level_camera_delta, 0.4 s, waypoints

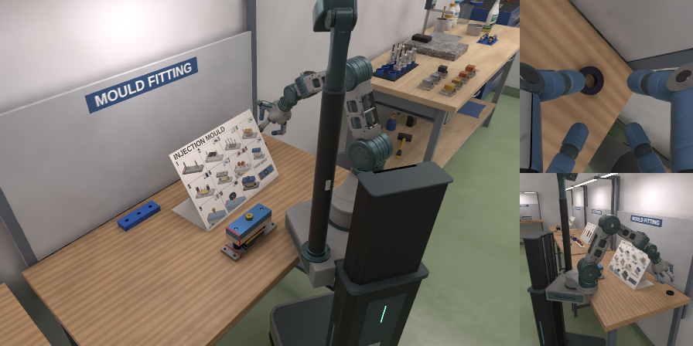R 31 836 1500, -39 80 46, 68 -9 73, 63, tips 0 -42 157, 41 0 157, 0 41 158, -41 0 157. Base. Camera 1819, 0 59 81, 100 1 0

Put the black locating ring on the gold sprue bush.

R490551508500499498499t500500500i500500500m500500500r500500500 B500500500
